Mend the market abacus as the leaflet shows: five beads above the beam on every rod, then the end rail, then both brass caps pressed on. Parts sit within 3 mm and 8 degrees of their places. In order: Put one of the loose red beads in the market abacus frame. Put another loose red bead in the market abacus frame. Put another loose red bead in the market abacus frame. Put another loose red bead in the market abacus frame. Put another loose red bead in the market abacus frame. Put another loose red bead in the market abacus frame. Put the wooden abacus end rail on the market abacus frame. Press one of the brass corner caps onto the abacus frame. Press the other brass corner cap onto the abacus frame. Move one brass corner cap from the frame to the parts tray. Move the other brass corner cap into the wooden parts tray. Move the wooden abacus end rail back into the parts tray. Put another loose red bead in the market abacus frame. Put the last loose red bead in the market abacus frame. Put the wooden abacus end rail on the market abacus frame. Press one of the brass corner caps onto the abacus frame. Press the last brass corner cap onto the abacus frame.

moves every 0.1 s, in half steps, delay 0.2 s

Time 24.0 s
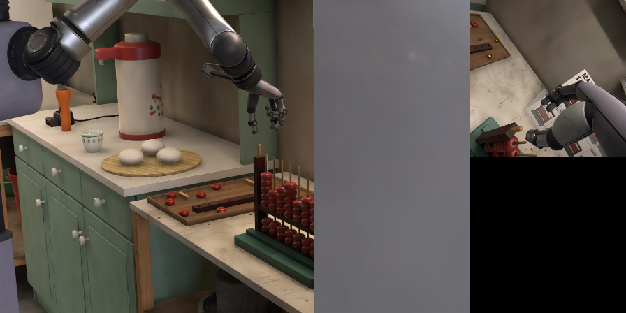C515 R510592665501600501581499559040t512513605i520566605m505565605r491534555e448508693

R446536612501482502500
R445542610501482502500
R448548607500482500500
R447552605500482500500
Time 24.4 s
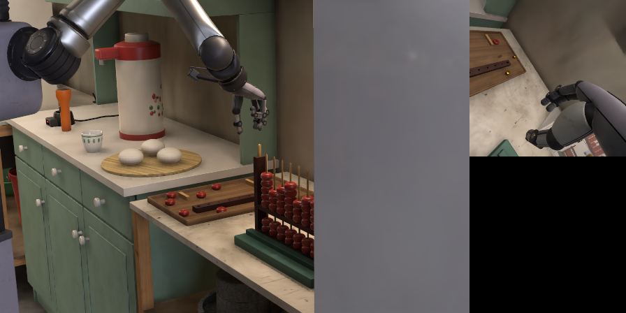C515 R501597683500600501574499567040t512513605i520566605m505565605r491534555e442505701

R446554603500482500500
R446554603500482500500
R445556602500482500500
R445556602500482500500
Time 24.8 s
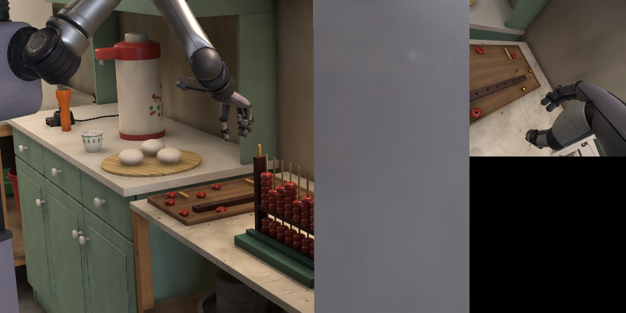C515 R493605700500600501568499574040t512513605i520566605m505565605r491534555e439506708

R445556602500482500500
R445558602500482500500
R448558602500480500500
R449560600501482502500
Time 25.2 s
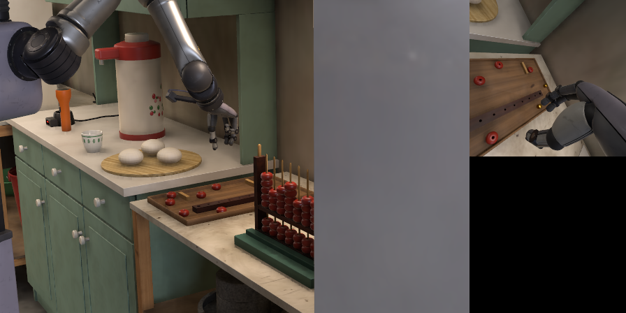C515 R485614716500600500560500580040t512513605i520566605m505565605r491534555e436509716

R452568593501482502500
R454576583500482500500
R461586568502486499500e499574553
R467588554502490499500
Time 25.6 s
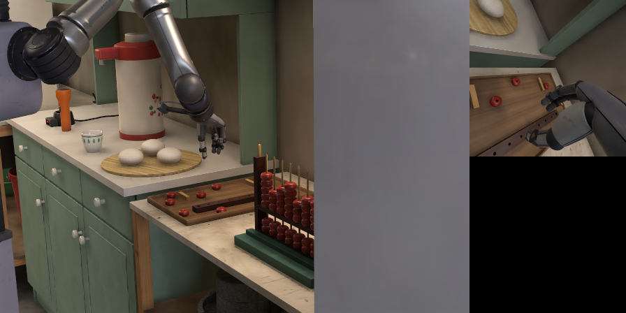C515 R477623731500600500552500586040t512513605i520566605m505565605r491534555e434515724

R475580538
R482568525
R488552516
R493538508
